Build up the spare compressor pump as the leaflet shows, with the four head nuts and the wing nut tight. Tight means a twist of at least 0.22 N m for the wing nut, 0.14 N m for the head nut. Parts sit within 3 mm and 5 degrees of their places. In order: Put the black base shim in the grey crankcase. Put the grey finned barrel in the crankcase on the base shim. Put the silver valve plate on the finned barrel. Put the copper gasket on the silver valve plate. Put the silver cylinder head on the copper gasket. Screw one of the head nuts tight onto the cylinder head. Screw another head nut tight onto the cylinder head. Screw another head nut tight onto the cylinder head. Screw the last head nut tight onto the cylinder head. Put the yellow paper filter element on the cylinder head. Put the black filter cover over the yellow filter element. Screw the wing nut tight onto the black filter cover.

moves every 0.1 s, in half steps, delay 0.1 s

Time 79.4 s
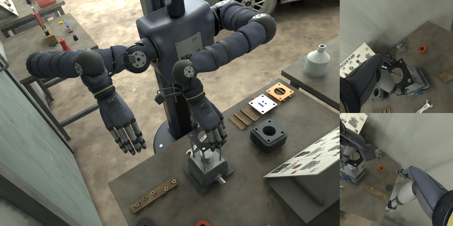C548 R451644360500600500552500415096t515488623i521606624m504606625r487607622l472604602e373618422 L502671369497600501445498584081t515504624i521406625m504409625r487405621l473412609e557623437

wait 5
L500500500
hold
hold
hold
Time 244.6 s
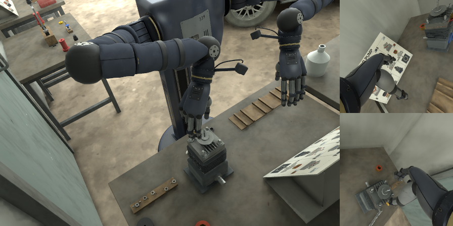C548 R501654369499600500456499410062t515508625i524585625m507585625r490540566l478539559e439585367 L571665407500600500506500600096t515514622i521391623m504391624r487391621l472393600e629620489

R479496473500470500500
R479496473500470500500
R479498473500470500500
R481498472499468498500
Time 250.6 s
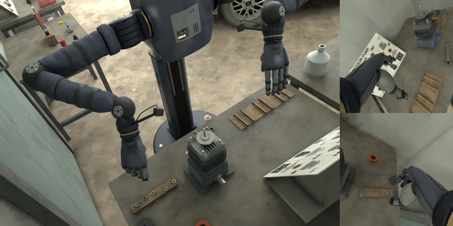C548 R452686352500600500513500401015t517524606i518565607m506543573r490540565l479539559e376619408 L562664421500600500506500600096t515514622i521391623m504391624r487391621l472393600e621619503

R491570497500508500500t500506498i501493498m500500498r500500498l500500499
R495576496500506500500t500502500i500500501m500500501r500500501l499500500
R497576499500506500500i499502501m500500501r500500501l500500501e525508473
R497574502500506500500i499504501l500500501
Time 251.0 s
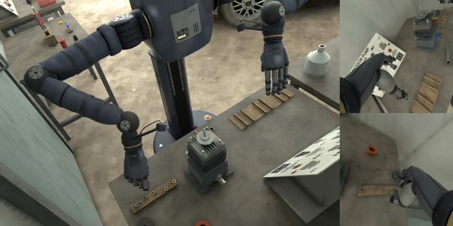C548 R450702351500600500507500400010t517528606i518564608m506543574r490540566l478539559e379619404 L562665421500600500506500600096t515514622i521391623m504391624r487391621l472393600e621619503

R497564502500506500500
R496554501
R496540498500502500500
R499526498500502500500
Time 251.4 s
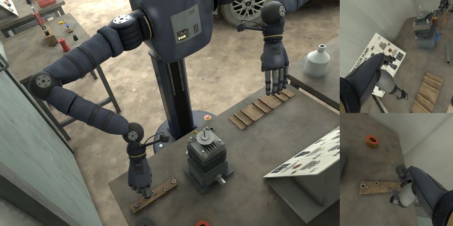C548 R449715351500600500504500400012t517527606i517566608m506544574r490540566l479539560e384621398 L562664420500600500506500600096t515514622i521391623m504391624r487391621l472393600e621620503

R500512500498502501500e501512502
hold
hold
hold
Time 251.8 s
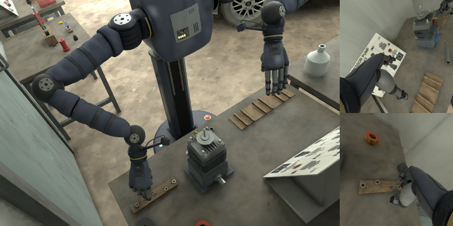C548 R449718351500600500503500400012t517527606i517566608m506544574r490540566l479539560e385623397 L562665421500600500506500600096t515514622i521391623m504391624r487391621l472393600e621619503

hold
R502502499
R502504499500502500500
R502508499500504500500
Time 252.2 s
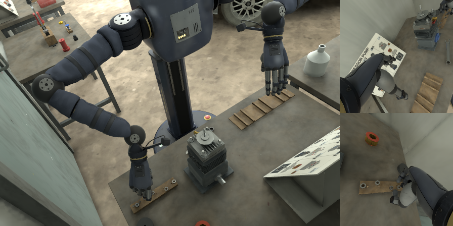C548 R449718351500600500503500400012t517527606i517566608m506544574r490540566l479539560e385623397 L562665421500600500506500600096t515514622i521391623m504391624r487391621l472393600e621619503

R502512499500506500500
R503516498500506500500
R502518496500506500500
R501516497
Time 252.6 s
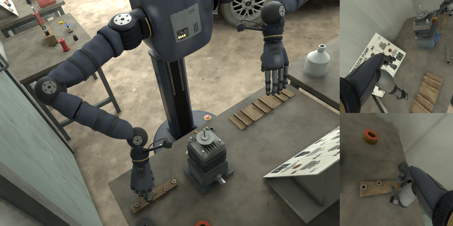C548 R450721350500600500498500400012t517527606i517566608m506544574r490540566l479539560e387625395 L562665421500600500506500600096t515514622i521391623m504391624r487391621l472393600e621619503

R500512500
R500508500
R500506500
hold
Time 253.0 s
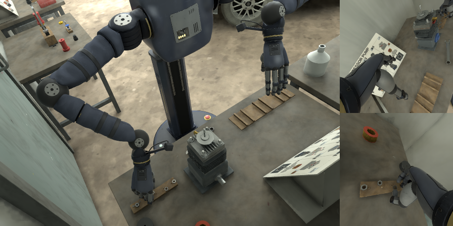C548 R449724350500600500497500400012t517527606i517566608m506544574r490540566l479539560e389626394 L562664421500600500506500600096t515514622i521391623m504391624r487391621l472393600e621619503

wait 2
R498500501
R498502501
hold
R500502500
